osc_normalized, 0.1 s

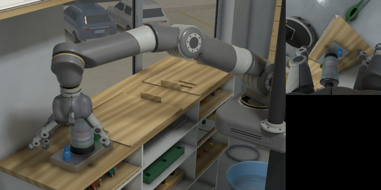R 381 644 123, 8 -13 -99, 79 61 -1, 152, tips 0 -92 176, 30 124 157, 0 90 179, -30 116 164. Base. Camera -487 1555 812, 52 -76 -39, -82 -57 1

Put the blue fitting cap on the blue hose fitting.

[-0.077, -0.035, 0.015, 0.007, -0.003, 0.102, -1.00, 0.000, 0.000, 0.000, 0.000, 0.000, 0.000, 0.000, 0.000, 0.000, 0.000, 0.000, 0.000, 0.000, 0.000, 0.000]
